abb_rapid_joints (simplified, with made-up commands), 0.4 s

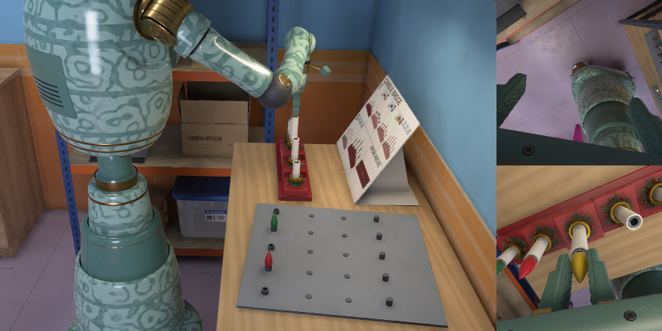R joints 44 35 -38 89 98 -132 -45, 488 -282 219, 0 -1 -100, -83 -56 0, 18. L joints 80 58 -89 117 110 -101 90, 397 262 271, 1 0 -100, 0 -100 0, 110. Torso joints 438. Base. Camera -767 -1257 849, 65 60 -47, 69 -72 1
T_ROB_R: MoveAbsJ [44.3,35.0,-37.8,89.3,97.9,-131.6,-45.1], v10, fine, tool0;
T_ROB_R: g_MoveTo 17.7;
T_ROB_L: MoveAbsJ [79.7,58.2,-89.0,116.5,109.8,-100.7,90.0], v10, fine, tool0;
T_ROB_L: g_MoveTo 110.0;
Set_torso [438.5];
Set_base [0.0,0.0,0.0];

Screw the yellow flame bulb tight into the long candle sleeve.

T_ROB_R: MoveAbsJ [46.3,36.5,-41.6,88.9,98.6,-128.3,7.1], v40, fine, tool0;
T_ROB_R: g_MoveTo 11.9;
T_ROB_L: MoveAbsJ [79.8,58.2,-89.0,116.4,109.9,-100.8,89.9], v10, fine, tool0;
